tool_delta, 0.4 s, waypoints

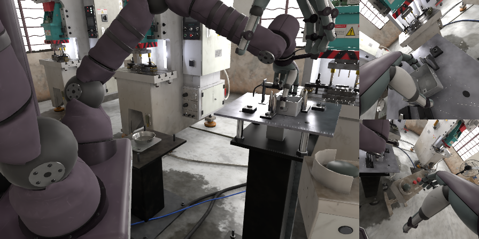R 171 41 458, 0 100 0, 99 0 16, 114, tips 15 -24 137, 21 109 141, 4 109 141, -13 110 136, -28 111 118. L 354 247 809, 0 100 0, -57 0 -82, 99, tips 15 15 139, 23 -99 140, 6 -99 141, -9 -32 70, -23 -31 63. Camera 738, -1 35 94, 100 3 0

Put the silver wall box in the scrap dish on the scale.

R500500500 L500500500500500500465t500484501i500517500m500517500r500500500l500500500
